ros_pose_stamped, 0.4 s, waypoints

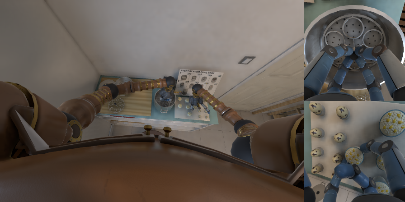R 502 -409 50, -21 -28 -94, 56 75 -35, 96, tips 0 -141 158, 30 1 179, 0 -26 113, -31 0 180. L 520 -85 151, 0 0 -100, -73 -69 0, 13, tips 0 15 178, 16 -1 179, -1 -18 179, -17 -1 179. Base. Camera 95 3 1050, 39 4 -92, 10 -100 0
right_pose: {position: {x: 0.5024, y: -0.4093, z: 0.0498}, orientation: {x: -0.307, y: -0.935, z: 0.168, w: 0.055}}
right_gripper: {position: 0.0958}
right_thumb: {thumb_x: 0.0000, thumb_y: -0.1413, thumb_z: 0.1582}
right_index: {index_x: 0.0301, index_y: 0.0008, index_z: 0.1787}
right_middle: {middle_x: 0.0000, middle_y: -0.0259, middle_z: 0.1131}
right_ring: {ring_x: -0.0307, ring_y: 0.0001, ring_z: 0.1797}
left_pose: {position: {x: 0.5199, y: -0.0853, z: 0.1513}, orientation: {x: 0.919, y: -0.395, z: -0.001, w: 0.000}}
left_gripper: {position: 0.0133}
left_thumb: {thumb_x: 0.0000, thumb_y: 0.0148, thumb_z: 0.1783}
left_index: {index_x: 0.0161, index_y: -0.0013, index_z: 0.1794}
left_middle: {middle_x: -0.0009, middle_y: -0.0181, middle_z: 0.1794}
left_ring: {ring_x: -0.0172, ring_y: -0.0011, ring_z: 0.1788}
base: {forward: 0.0000, left: 0.0000, turn_left: 0.000}

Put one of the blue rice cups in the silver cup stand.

right_pose: {position: {x: 0.5023, y: -0.4090, z: 0.0616}, orientation: {x: -0.304, y: -0.937, z: 0.162, w: 0.054}}
right_gripper: {position: 0.0953}
right_thumb: {thumb_x: 0.0000, thumb_y: -0.1415, thumb_z: 0.1579}
right_index: {index_x: 0.0206, index_y: 0.0010, index_z: 0.1741}
right_middle: {middle_x: 0.0000, middle_y: -0.0258, middle_z: 0.1130}
right_ring: {ring_x: -0.0212, ring_y: 0.0002, ring_z: 0.1758}
left_pose: {position: {x: 0.5201, y: -0.0850, z: 0.1508}, orientation: {x: 0.921, y: -0.391, z: -0.001, w: 0.001}}
left_gripper: {position: 0.0139}
left_thumb: {thumb_x: 0.0000, thumb_y: 0.0158, thumb_z: 0.1783}
left_index: {index_x: 0.0172, index_y: -0.0013, index_z: 0.1795}
left_middle: {middle_x: -0.0009, middle_y: -0.0192, middle_z: 0.1795}
left_ring: {ring_x: -0.0183, ring_y: -0.0010, ring_z: 0.1789}
base: {forward: 0.0000, left: 0.0004, turn_left: 0.000}
